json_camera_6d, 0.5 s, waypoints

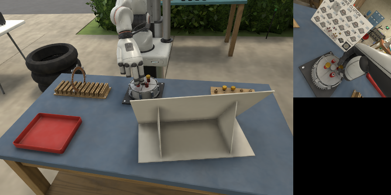R -45 -89 950, 6 76 64, 22 62 -75, 9, tips 22 52 175, 34 81 177, 9 83 177, -15 61 80, -31 60 72. Base. Camera 636, -7 -77 -64
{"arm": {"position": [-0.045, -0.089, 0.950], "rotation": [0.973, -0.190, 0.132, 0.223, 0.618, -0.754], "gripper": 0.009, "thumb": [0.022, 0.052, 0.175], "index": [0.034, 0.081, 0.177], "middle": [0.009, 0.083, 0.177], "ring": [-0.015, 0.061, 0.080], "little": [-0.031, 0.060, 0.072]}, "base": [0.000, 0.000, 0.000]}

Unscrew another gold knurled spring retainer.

{"arm": {"position": [-0.046, -0.087, 0.948], "rotation": [0.765, -0.457, 0.454, 0.640, 0.459, -0.616], "gripper": 0.000, "thumb": [0.021, 0.075, 0.167], "index": [0.032, 0.071, 0.173], "middle": [0.008, 0.073, 0.173], "ring": [-0.015, 0.060, 0.079], "little": [-0.031, 0.060, 0.072]}, "base": [0.000, 0.000, 0.000]}
